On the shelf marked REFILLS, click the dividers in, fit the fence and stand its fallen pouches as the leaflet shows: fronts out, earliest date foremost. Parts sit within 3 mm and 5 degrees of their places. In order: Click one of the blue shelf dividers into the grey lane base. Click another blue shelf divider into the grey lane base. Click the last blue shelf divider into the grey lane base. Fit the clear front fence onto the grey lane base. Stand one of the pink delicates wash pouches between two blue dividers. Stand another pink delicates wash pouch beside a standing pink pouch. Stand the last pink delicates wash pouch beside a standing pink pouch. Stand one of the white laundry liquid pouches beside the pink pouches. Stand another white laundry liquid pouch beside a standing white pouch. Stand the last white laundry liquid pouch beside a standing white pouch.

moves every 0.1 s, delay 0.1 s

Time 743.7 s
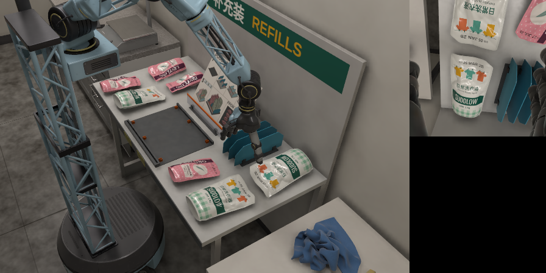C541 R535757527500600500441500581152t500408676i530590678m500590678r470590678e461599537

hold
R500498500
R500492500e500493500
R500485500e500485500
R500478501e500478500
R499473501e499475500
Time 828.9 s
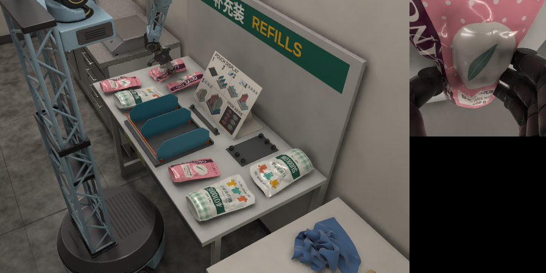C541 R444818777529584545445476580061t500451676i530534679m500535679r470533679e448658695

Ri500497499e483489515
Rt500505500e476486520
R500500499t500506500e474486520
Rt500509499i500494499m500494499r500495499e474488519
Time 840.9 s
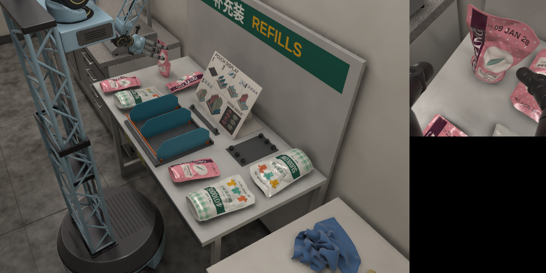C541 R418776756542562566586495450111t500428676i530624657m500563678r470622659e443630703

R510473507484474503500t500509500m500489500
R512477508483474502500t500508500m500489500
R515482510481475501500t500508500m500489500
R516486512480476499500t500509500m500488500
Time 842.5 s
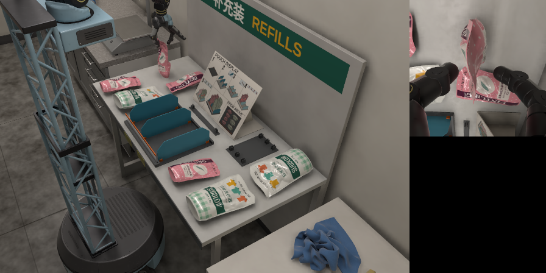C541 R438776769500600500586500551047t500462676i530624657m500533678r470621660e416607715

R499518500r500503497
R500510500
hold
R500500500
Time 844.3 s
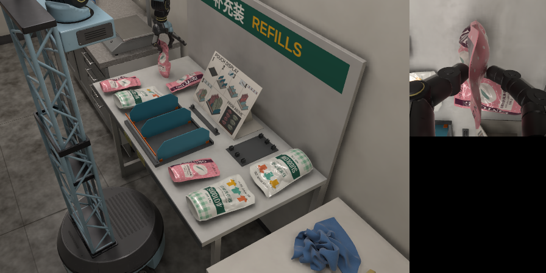C541 R438784770500600501586500551020t500478676i530624657m500521678r470624657e416614716

Rt500505500m500496500
Rt500505500m500495500
Rt500506500m500495500
Rt500506500m500494500
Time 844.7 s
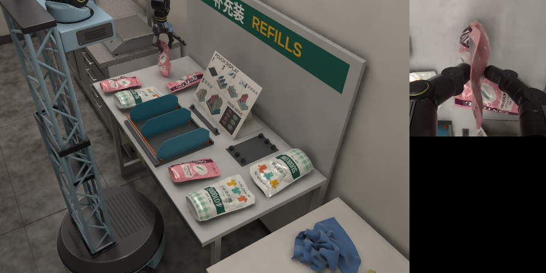C541 R438784770500600501586500551013t500482676i530624657m500518678r470624657e416614716

R500499500t500506499m500494499
Rt500507499m500493499
Rt500507499m500493499
Rt500502499m500496499
Rt500506497i500499501m500491496r500499501
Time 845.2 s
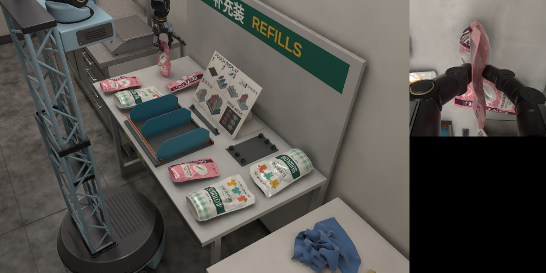C541 R438784770500600501586500551005t500487677i530624657m500515679r470624657e416614716

Rt500510496i500495505m500485494r500494505
Rt500513494i500493506m500482492r500493506
Rt500512495i500492506r500492506
R500499500i500492506m500484493r500492506
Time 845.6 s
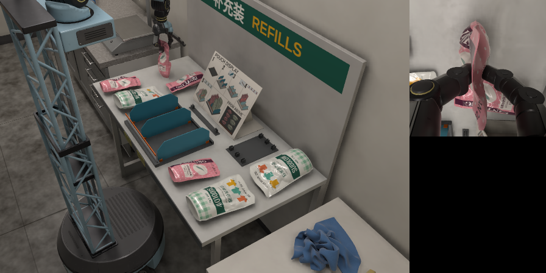C541 R438784770500600501586500551001t500488676i530619662m500513678r470619662e416615716

Ri500492506r500492506
R499498500i500492505r500492505
Ri500492505r500492505
Ri500492505r500492505
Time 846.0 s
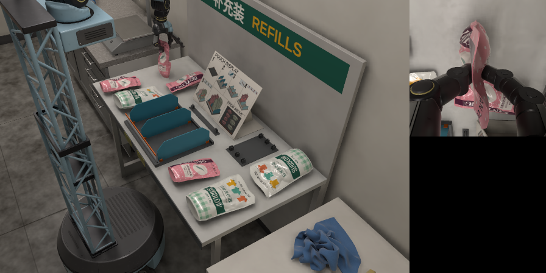C541 R438784770500600501586500551001t500488676i530609669m500513678r470609669e416614716

Ri500492505r500492505
Ri500492504r500492504
Rr500494503
Ri500496502r500495502
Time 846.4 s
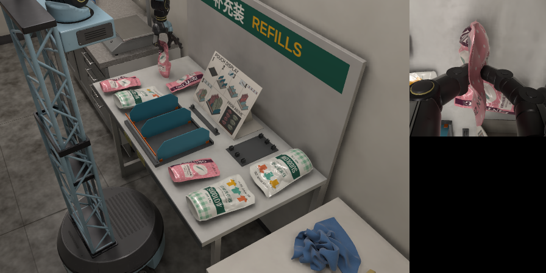C541 R438784770500600501586500551001t500488676i530599675m500512678r470599674e415614716

R500500500i500496501r500496502
R501497500i500497501
R501492500
R500487500
R500483500
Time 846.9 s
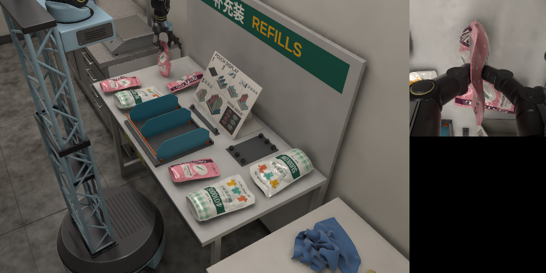C541 R438782770500600501586500551002t500488676i530594676m500512678r470595677e415613716

R500479500e503481496
R500474498
R500463493500500501500
R500456487499500502500
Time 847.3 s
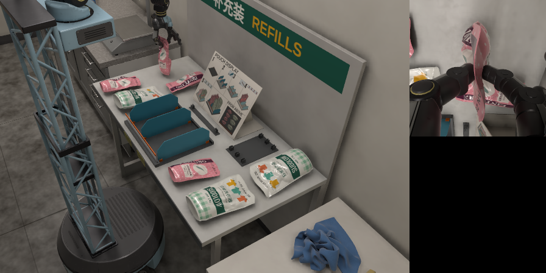C541 R438775770500600501586499551002t500488676i530595676m500513678r470594677e416606714

R500450480499500502500
R499451472498500502500
R499452465498500503500
R498454459497500503500
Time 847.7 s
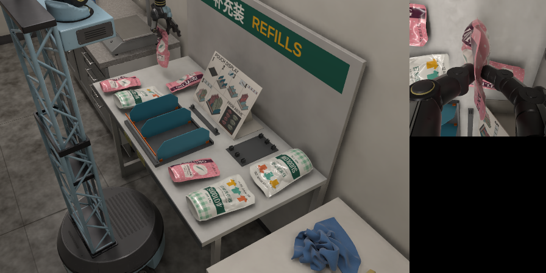C541 R437757763498600500586501551001t500489676i530595676m500513678r470594677e417587708

R499462451497500503500
R499472445
R499485441498500503500
R498493440498500503500
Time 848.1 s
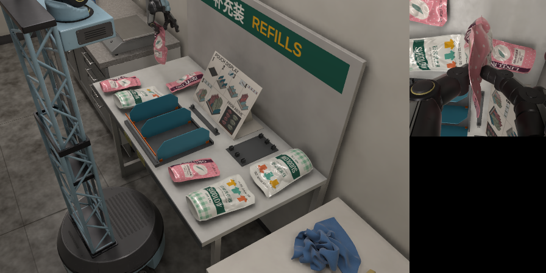C541 R436742744495600498586505552001t500489676i530595676m500513678r470594677e421569698

R498498440497500503500
R498499441
R498498442498501503500
R499497442498501503500
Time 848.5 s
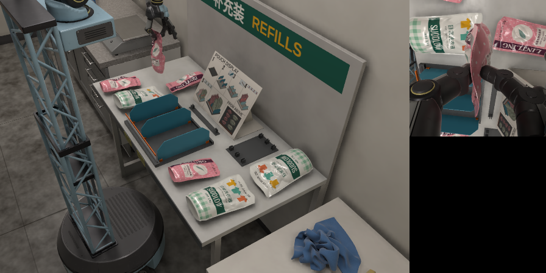C541 R435741720492600496585509551001t500489676i530595676m500513678r470594677e427562689

R500498442498500503500
R498499443498500503500
R498499444498500502500
R498498443498500502500
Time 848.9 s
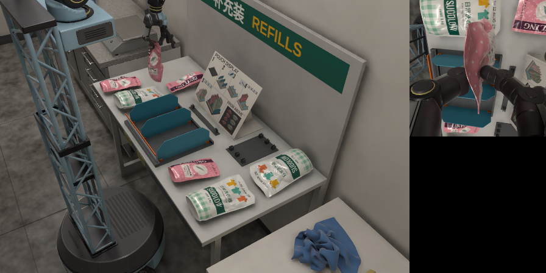C541 R434741697488599495585513551000t500489676i530595676m500513678r470594677e436558680

R499499442498500503500
R498500441498500503500
R497500441498500502500
R495499442498500502500
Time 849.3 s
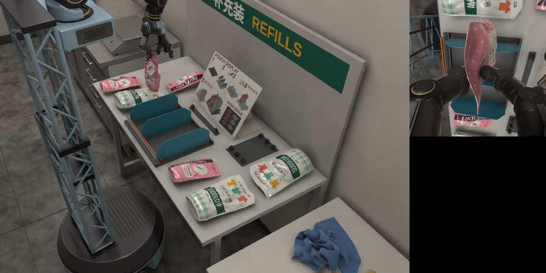C541 R432741673485599493585516551000t500489676i530595676m500513678r470594677e445557671

R496498448498500502500
R498498455498500502500
R499498464
R499498471
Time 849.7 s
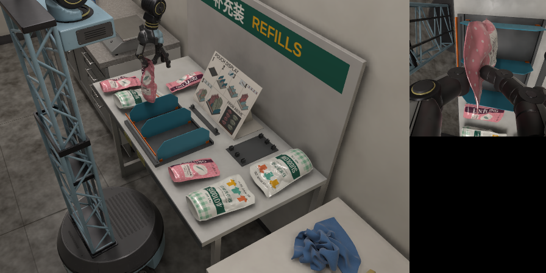C541 R431741652483598491584519550000t500490676i530595676m500513678r470594677e453558662

R499499478
R499501483
R495508488
R491516491
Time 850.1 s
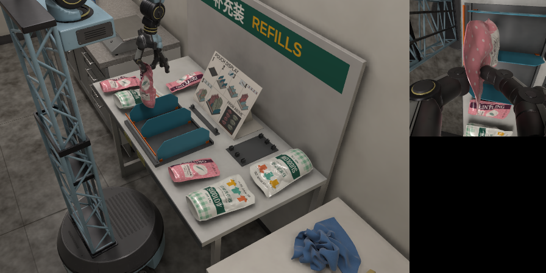C541 R430741642483598490584520550000t500490676i530595676m500512678r470594677e457559658

R487527492
R487535493
R487539492
R488539492500500500500
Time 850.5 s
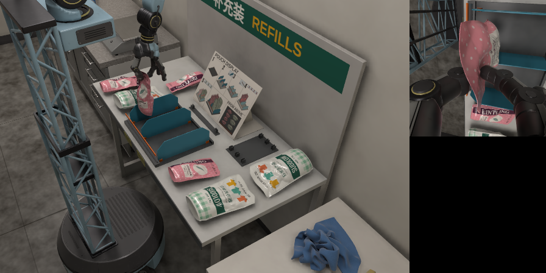C541 R425752639482598490584520550000t500490676i530595676m500513678r470594677e463572665

R486539491
R486537492
R490530495
R496522497e502530508
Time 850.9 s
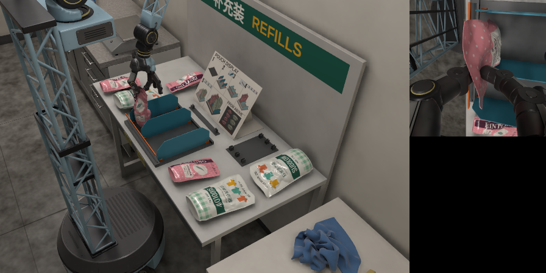C541 R420768636482598490584521550001t500489676i530595676m500513678r470594677e468594672

R498517498e502522505
R497514497e502519503
R498512499e501516502
R500511499e501514502
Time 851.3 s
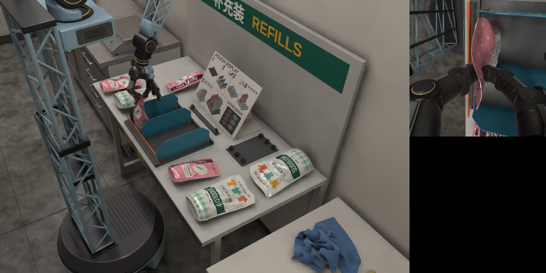C541 R418777634482598490584521550000t500490675i530595676m500514679r470594677e470605674

R500507500e501509501
Re500505500
hold
hold
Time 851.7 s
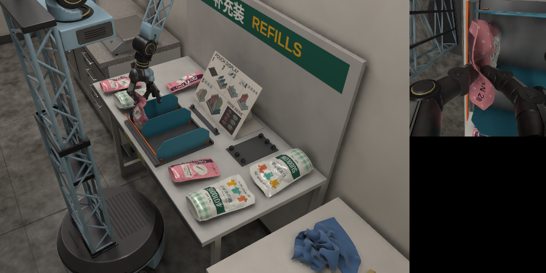C541 R418779634482598490584520550000t500490675i530595676m500513678r470594677e470608675

hold
hold
hold
hold
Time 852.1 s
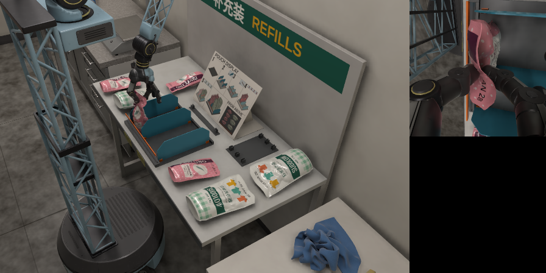C541 R418779634482598490584520550000t500491675i530595676m500514679r470594677e470608675

hold
R501502500t500505498i500504499m500485493r500504498
Rt500496500i500514493m500494496r500516491
R502501501t500487501i500526484m500504498r500517491
R502500501t500486502i500522485m500508500r500521487
R501495501t500486502i500514490m500510501r500516489
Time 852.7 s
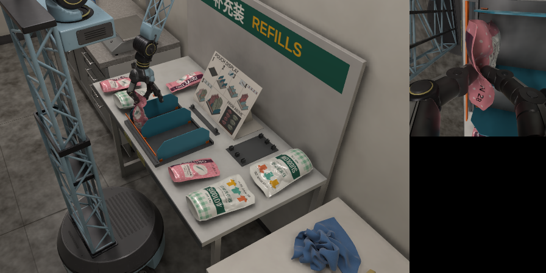C541 R419780635482598490584520550002t500488674i530609669m500513677r470607670e470608674

R500489500t500489502i500505495m500505501r500511491
R500477500t500492501i500504496r500506495
R501465498t500498500i500503497
R504454494t500502500
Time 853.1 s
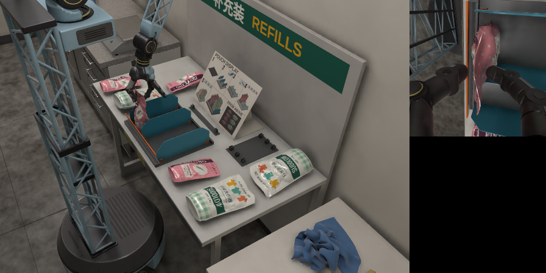C541 R419775635482598490584520550025t500474676i530623658m500522678r470622659e469602674

R508452487500502500500
R518466474498508498500
R527484461496515496500
R533497454496518496500
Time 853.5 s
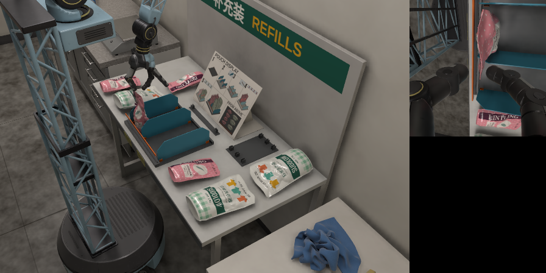C541 R423758630484598490586519546023t500475676i530624657m500522678r470625657e469583664

R535501453496518495500
R535502452496517495500
R534501452495516495500
R534501452495516496500
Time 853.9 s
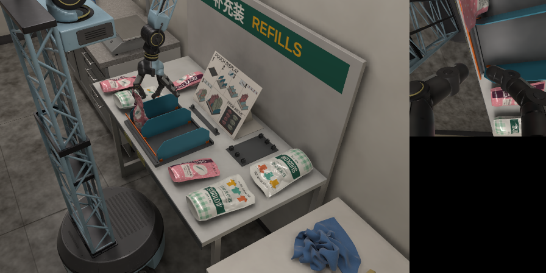C541 R436757611487599489596515523023t500476676i530624657m500522678r470625657e479581644

R535501452494516496500
R534500451494517497500
R533499452494517497500
R533499452494516497500
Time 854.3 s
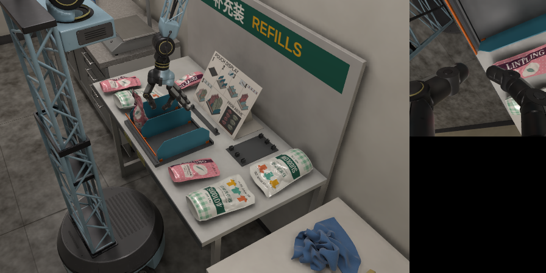C541 R450758591488598484599512499023t500476676i530624657m500522678r470625657e484579625

R534501452494516497500
R535504454493519497500
R534509457491522497500
R530515464490525498500
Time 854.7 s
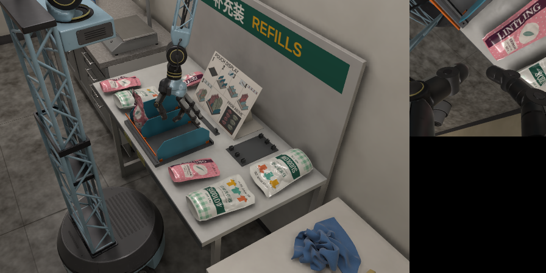C541 R463758571487597479596507474023t500476676i530624657m500522678r470625657e486579610

R525520472490526499500
R520525479490526500500
R516528483489525500500
R513529488489525501500
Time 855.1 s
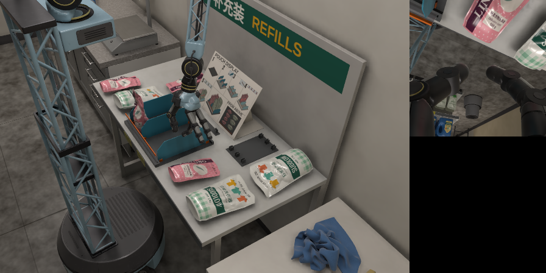C541 R473766557479594473580501440023t500476676i530624657m500522678r470625657e491590610

R512529492490526502500e509546516
R511530494491526503500e508547511
R509533494492524503500e507550508
R507537497494515502500e505548506
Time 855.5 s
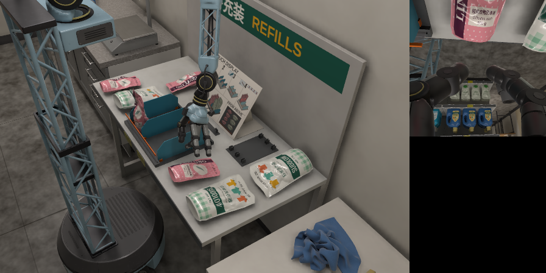C541 R478777553465589470553493416023t500476676i530624657m500522678r470625657e495608616

R506538499497506501500
R504530500
R503519500
R501509500
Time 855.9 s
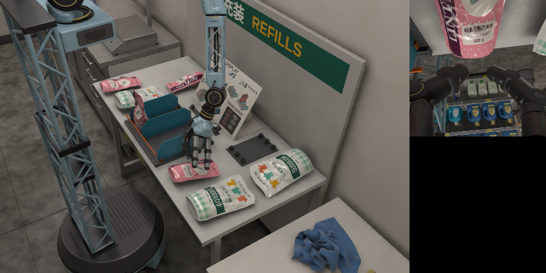C541 R480792552458586471541489409023t500476676i530624657m500522678r470625657e496626617

hold
hold
hold
hold
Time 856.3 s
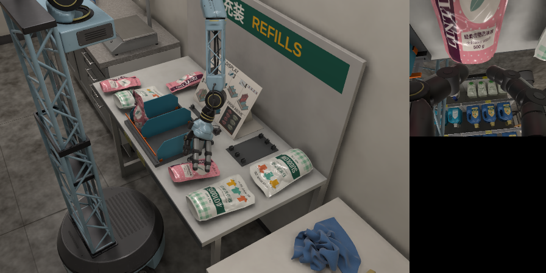C541 R480794552459586471541489410023t500476676i530624657m500522678r470625657e496628617

Rt500497501i500499501m500503501r500498501
Rt500481506i500491508m500520505r500491508
Rt500461506i500479515m500538505r500479514
Rt500444501i500472518m500552502r500474517
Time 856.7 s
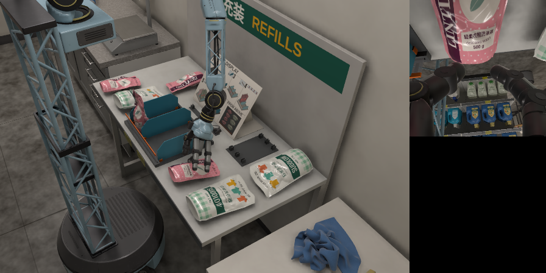C541 R480794552459587471541489410045t500466680i530620661m500534682r470620662e496628617

Rt500451495i500476513m500549495r500478512
Ri500485507r500485507
Rt500482494r500492503
Rm500505498
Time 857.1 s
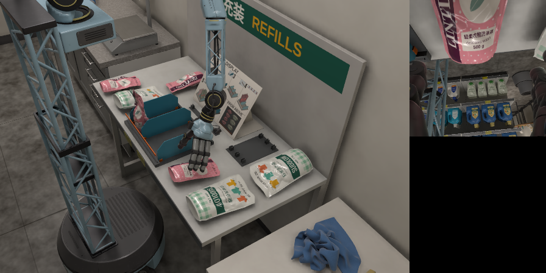C541 R480794552459587471541489410151t500414678i530592677m500588679r470593677e496628617

hold
R500502501t500501499i500496500m500497499r500496500
R500506501t500506500i500493500m500494500r500493500
R501515502t500509500m500491500
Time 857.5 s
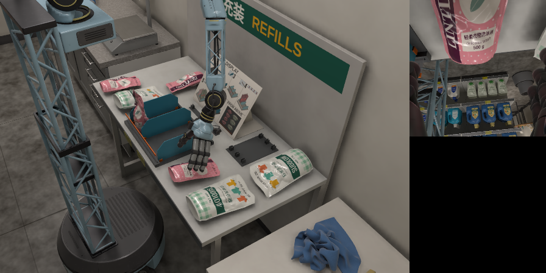C541 R480795552459587471541489410152t500410676i530588678m500587678r470588678e496628617

R502526503t500504500i500496500m500496500r500495500
R503536504t500502500i500496500m500496500r500496500
R503543504t500502499
R503540503t500500501i500499500m500501500r500499500
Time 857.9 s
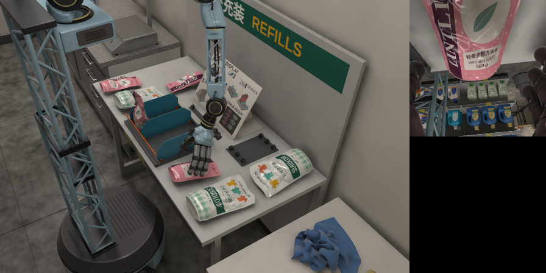C541 R481806553459586471541489410141t500416676i530581678m500580679r470581678e496637617

R502532503t500508502i500496501m500496501r500495501
R503522502500499499500t500501500i500499500m500500499r500499500
R501515502t500505501i500497501m500498501r500497501
R501509501t500512502i500493501m500495501r500494501
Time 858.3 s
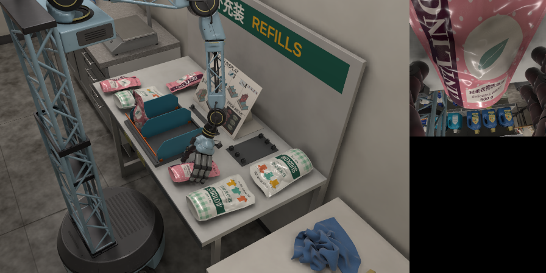C541 R482818554459586471542489410135t500420677i530578679m500578679r470578679e495651617

Rt500498498i500501499m500501499r500502499
Rr500504499
Ri500505499m500504499
Rt500497499
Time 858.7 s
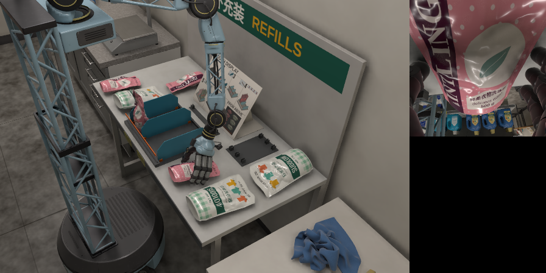C541 R482820554459586471542489410135t500420676i530578678m500579678r470579678e495653617

Rt500503500i500498500m500498500r500498500
Rt500507500i500494500m500494500r500495500
Rt500510500i500491500m500491500r500492500
Rt500510500i500490500m500490500r500490500
Rt500508500i500489500m500489500r500489500
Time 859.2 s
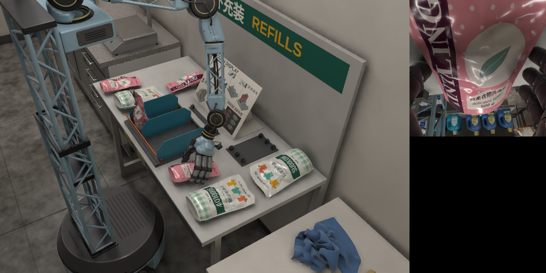C541 R483820554459586471542489410123t500426676i530572678m500572678r470573678e495653617

Rt500506500i500489500m500489500r500489500
Rt500505500i500489500m500489500r500489500
Rt500507500i500488500m500488500r500489500
Rt500508500i500488500m500488500r500489500
